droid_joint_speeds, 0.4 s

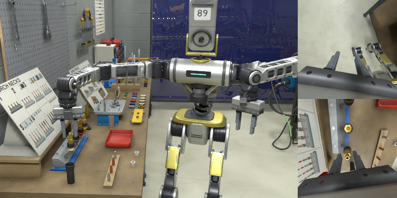R joints 92 51 -91 53 -89 91 152, 542 -451 140, 0 0 -100, -49 87 0, 34. L joints 126 54 -121 119 -72 80 30, 375 223 182, 0 0 -100, -46 -89 0, 47. Torso joints 379. Base. Camera 1493 156 618, -92 -27 -29, -28 96 1

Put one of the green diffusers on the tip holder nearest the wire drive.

[0.26, 0.28, 0.02, 0.32, -0.03, 0.38, 0.27, 0.69, 0.00, -0.01, 0.00, 0.00, 0.00, 0.00, 0.00, 0.57, 0.000, 0.000, 0.000, 0.000]
